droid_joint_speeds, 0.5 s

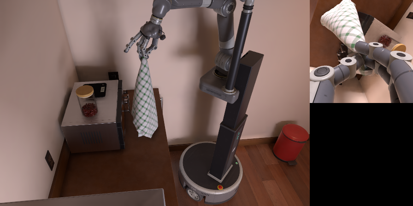R joints -73 9 -7 76 -29 88 -31, 308 536 1567, 21 30 -93, 27 90 35, 0, tips 0 -8 174, 30 -3 172, 0 14 179, -30 94 176. Torso joints 990. Camera -479 1373 2166, 50 -58 -64, -77 -64 -1

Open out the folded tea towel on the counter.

[0.08, -0.13, -0.03, -0.07, -0.03, 0.03, -0.05, 1.00, 0.000, 0.000, 0.000, 0.000, 0.000, 0.000, 0.000, 0.000, 0.000, 0.000, 0.000, 0.000, 0.000]
